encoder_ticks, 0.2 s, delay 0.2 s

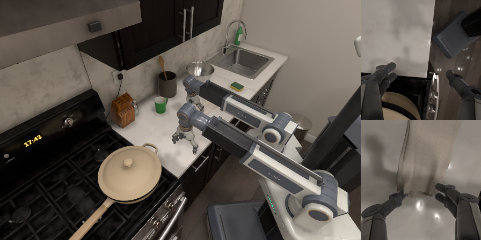R joints 48 91 142 -6 -103 163, 376 -568 32, -21 8 -97, -83 52 22, 57, tips 0 -37 145, 12 36 147, -12 37 147. L joints -37 103 162 4 -102 -6, 501 -186 151, -2 -7 -100, -72 69 -3, 100, tips 0 59 145, 12 -58 147, -12 -58 147. Torso joints 665. Camera 610 447 952, -9 -71 -69, -99 11 2
2591,3084,142,1976,881,3905,57,0,-37,145,12,36,147,-12,37,147,1630,3224,162,2091,890,1979,100,0,59,145,12,-58,147,-12,-58,147,665

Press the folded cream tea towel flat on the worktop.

2591,3105,143,1984,871,3904,36,0,-22,143,12,23,146,-12,23,146,1653,3187,173,2261,937,2032,101,0,59,145,12,-58,147,-12,-59,147,665
